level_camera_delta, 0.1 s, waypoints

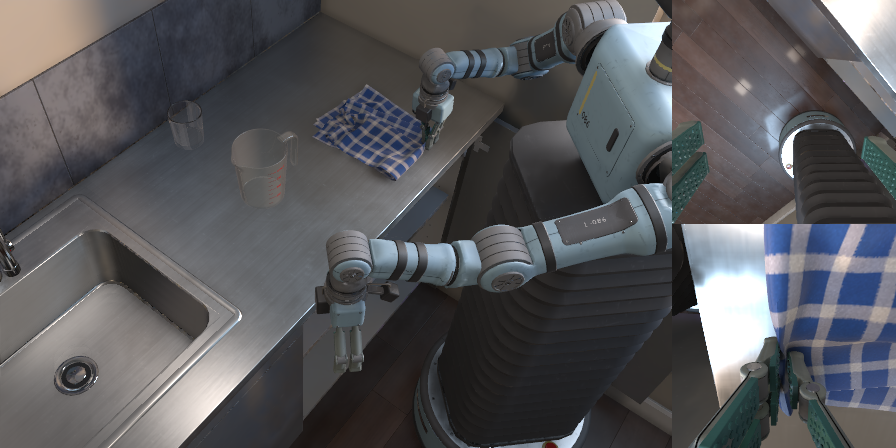R 272 1154 1194, 8 99 7, -79 2 61, 6. L 51 1034 581, 0 100 0, -12 0 99, 120. Camera 2090, 3 78 62, 100 -4 0

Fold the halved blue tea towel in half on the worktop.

R528500492500500497498 L499500500500500500500
